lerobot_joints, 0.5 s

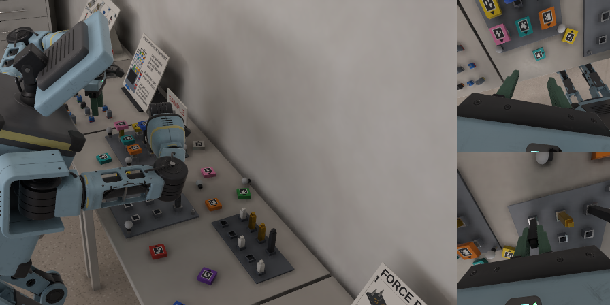R joints 107 4 -80 82 78 -98 77, 493 43 84, 0 -1 -100, -1 -100 1, 15. L joints 144 71 -99 132 -73 96 31, 361 304 208, 0 0 -100, -50 -86 0, 58. Torso joints 404. Base. Camera -59 -1319 1114, 43 72 -55, 88 -48 6
{"right_j1.pos": 106.5, "right_j2.pos": 4.0, "right_j3.pos": -80.5, "right_j4.pos": 82.2, "right_j5.pos": 78.3, "right_j6.pos": -97.5, "right_j7.pos": 77.1, "right_grip.pos": 14, "left_j1.pos": 144.1, "left_j2.pos": 71.0, "left_j3.pos": -99.5, "left_j4.pos": 131.6, "left_j5.pos": -72.5, "left_j6.pos": 96.1, "left_j7.pos": 30.7, "left_grip.pos": 53, "t1.pos": 403.6, "forward.pos": 0.0, "left.pos": 0.0, "turn_left.pos": 0.0}

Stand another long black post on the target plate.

{"right_j1.pos": 105.7, "right_j2.pos": 4.1, "right_j3.pos": -80.9, "right_j4.pos": 82.0, "right_j5.pos": 77.6, "right_j6.pos": -96.8, "right_j7.pos": 76.8, "right_grip.pos": 9, "left_j1.pos": 144.1, "left_j2.pos": 71.0, "left_j3.pos": -99.5, "left_j4.pos": 131.6, "left_j5.pos": -72.5, "left_j6.pos": 96.1, "left_j7.pos": 30.7, "left_grip.pos": 53, "t1.pos": 403.6, "forward.pos": 0.0, "left.pos": 0.0, "turn_left.pos": 0.0}
